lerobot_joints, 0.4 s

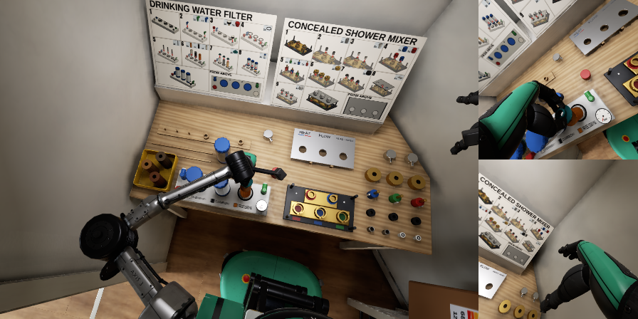R joints -31 138 48 94 94 -54 48, 585 -208 465, 21 0 -98, 98 0 21, 96, tips 15 -12 123, 21 106 124, 4 106 125, -13 107 122, -28 104 102. L joints 75 68 -77 119 69 -80 55, 422 233 173, -34 -3 -94, -94 -6 35, 15, tips 15 -31 124, 24 -61 125, 6 -62 124, -10 -43 57, -22 -42 52. Torso joints 329. Base. Camera 204 191 1023, 30 9 -95, 25 -97 -1
{"right_j1.pos": -30.5, "right_j2.pos": 137.8, "right_j3.pos": 48.3, "right_j4.pos": 94.3, "right_j5.pos": 93.9, "right_j6.pos": -53.5, "right_j7.pos": 48.5, "right_grip.pos": 100, "right_thumb_x.pos": 15.0, "right_thumb_y.pos": -12.0, "right_thumb_z.pos": 123.1, "right_index_x.pos": 21.1, "right_index_y.pos": 105.7, "right_index_z.pos": 124.2, "right_middle_x.pos": 4.0, "right_middle_y.pos": 106.2, "right_middle_z.pos": 125.3, "right_ring_x.pos": -12.5, "right_ring_y.pos": 106.7, "right_ring_z.pos": 121.6, "right_little_x.pos": -28.1, "right_little_y.pos": 104.4, "right_little_z.pos": 102.2, "left_j1.pos": 74.6, "left_j2.pos": 67.5, "left_j3.pos": -76.6, "left_j4.pos": 118.5, "left_j5.pos": 68.7, "left_j6.pos": -80.3, "left_j7.pos": 55.3, "left_grip.pos": 16, "left_thumb_x.pos": 15.0, "left_thumb_y.pos": -31.2, "left_thumb_z.pos": 124.1, "left_index_x.pos": 23.9, "left_index_y.pos": -61.0, "left_index_z.pos": 125.4, "left_middle_x.pos": 6.1, "left_middle_y.pos": -61.9, "left_middle_z.pos": 124.2, "left_ring_x.pos": -9.8, "left_ring_y.pos": -43.0, "left_ring_z.pos": 56.6, "left_little_x.pos": -22.1, "left_little_y.pos": -42.0, "left_little_z.pos": 51.6, "t1.pos": 328.9, "forward.pos": 0.0, "left.pos": 0.0, "turn_left.pos": 0.0}

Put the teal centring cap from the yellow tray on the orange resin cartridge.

{"right_j1.pos": -30.5, "right_j2.pos": 137.7, "right_j3.pos": 48.3, "right_j4.pos": 94.3, "right_j5.pos": 94.0, "right_j6.pos": -53.5, "right_j7.pos": 48.4, "right_grip.pos": 100, "right_thumb_x.pos": 14.9, "right_thumb_y.pos": -11.9, "right_thumb_z.pos": 123.1, "right_index_x.pos": 21.1, "right_index_y.pos": 105.6, "right_index_z.pos": 124.3, "right_middle_x.pos": 3.9, "right_middle_y.pos": 106.2, "right_middle_z.pos": 125.3, "right_ring_x.pos": -12.6, "right_ring_y.pos": 106.7, "right_ring_z.pos": 121.6, "right_little_x.pos": -28.2, "right_little_y.pos": 104.3, "right_little_z.pos": 102.2, "left_j1.pos": 73.5, "left_j2.pos": 69.0, "left_j3.pos": -76.6, "left_j4.pos": 119.5, "left_j5.pos": 69.2, "left_j6.pos": -78.4, "left_j7.pos": 55.8, "left_grip.pos": 0, "left_thumb_x.pos": 16.0, "left_thumb_y.pos": -38.2, "left_thumb_z.pos": 122.2, "left_index_x.pos": 22.8, "left_index_y.pos": -55.8, "left_index_z.pos": 123.7, "left_middle_x.pos": 6.0, "left_middle_y.pos": -59.9, "left_middle_z.pos": 123.4, "left_ring_x.pos": -10.6, "left_ring_y.pos": -42.8, "left_ring_z.pos": 57.3, "left_little_x.pos": -21.9, "left_little_y.pos": -42.0, "left_little_z.pos": 51.6, "t1.pos": 328.9, "forward.pos": -0.1, "left.pos": 0.0, "turn_left.pos": 0.0}
